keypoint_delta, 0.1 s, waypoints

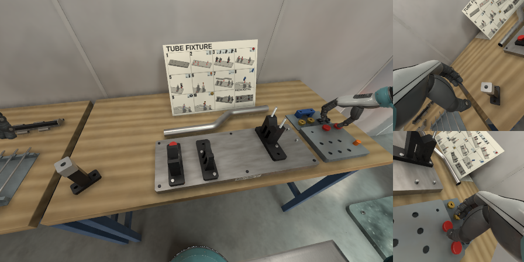R 537 410 421, -1 100 0, -65 0 76, 40, tips 15 20 124, 21 74 125, 4 74 125. L -409 239 175, 0 100 0, 0 0 -100, 47, tips 15 -16 125, 24 -77 126, 6 -78 125. Base. Camera 1337, 0 75 67, 100 0 0

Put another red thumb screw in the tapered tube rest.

R501507500502500497498500505t500500500i501500500m500500500 L500500501500500503500500494t500501500i500500500m500500500 B500500500
